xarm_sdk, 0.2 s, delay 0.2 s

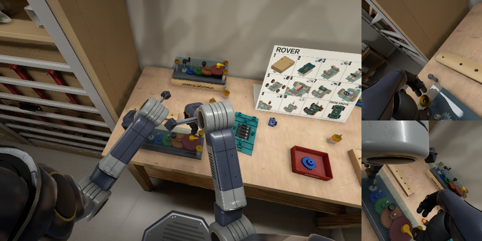R 440 47 164, 0 0 -100, 91 42 0, 29, tips 15 25 124, 24 69 125, 6 69 125, -10 40 66, -21 39 60. L 437 258 87, 1 0 -100, -33 -94 0, 30, tips 15 -24 125, 24 -70 126, 7 -69 125, -10 -40 66, -22 -39 59. Base. Head 12 55. Camera 104 16 685, 56 12 -82, 21 -98 0
right.set_servo_cartesian([440.4, 47.0, 163.9, -180.0, 0.0, 114.9])
right.set_gripper_position(260)
right.move_thumb(15.3, 24.7, 124.1)
right.move_index(23.5, 69.0, 124.8)
right.move_middle(5.8, 69.0, 124.8)
right.move_ring(-9.5, 40.4, 66.2)
right.move_little(-21.1, 38.9, 59.6)
left.set_servo_cartesian([436.6, 257.6, 87.4, -179.8, -0.4, -19.1])
left.set_gripper_position(268)
left.move_thumb(15.2, -24.2, 124.6)
left.move_index(23.9, -69.7, 125.7)
left.move_middle(6.5, -69.3, 124.9)
left.move_ring(-9.7, -40.2, 65.6)
left.move_little(-21.6, -39.3, 59.1)
base.move(0.0, 0.0, 0.0)
head.move(12.0, 55.0)

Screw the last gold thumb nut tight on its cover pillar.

right.set_servo_cartesian([439.9, 47.0, 164.0, -180.0, 0.0, 114.9])
right.set_gripper_position(259)
right.move_thumb(15.5, 23.9, 124.1)
right.move_index(23.5, 69.1, 124.8)
right.move_middle(5.8, 69.1, 124.8)
right.move_ring(-9.6, 40.5, 66.2)
right.move_little(-21.5, 38.8, 59.6)
left.set_servo_cartesian([436.0, 257.5, 81.6, -180.1, 0.1, -18.1])
left.set_gripper_position(273)
left.move_thumb(14.9, -23.7, 124.6)
left.move_ring(-9.7, -40.0, 65.3)
left.move_little(-21.5, -39.3, 59.2)
head.move(11.9, 55.0)
